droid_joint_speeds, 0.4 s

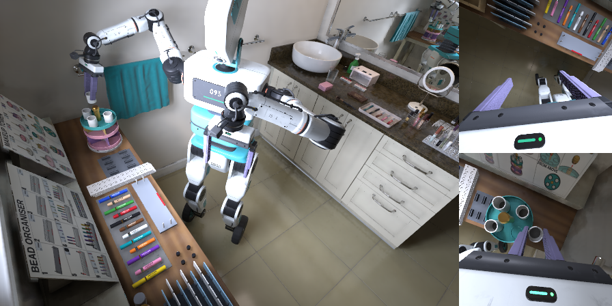R joints 60 138 -76 108 -67 60 -15, 184 -646 232, 28 -9 -95, -28 -96 1, 38. L joints 109 40 -79 103 111 -108 68, 407 169 354, 0 0 -100, 0 -100 0, 128. Torso joints 400. Base. Camera 969 349 961, -70 -22 -68, -39 92 10

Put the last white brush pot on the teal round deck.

[-0.05, 0.14, -0.11, 0.56, -0.23, -0.30, 0.42, 0.99, 0.00, 0.00, 0.00, 0.00, 0.00, 0.00, 0.00, 0.00, -0.001, 0.000, 0.000, 0.000]
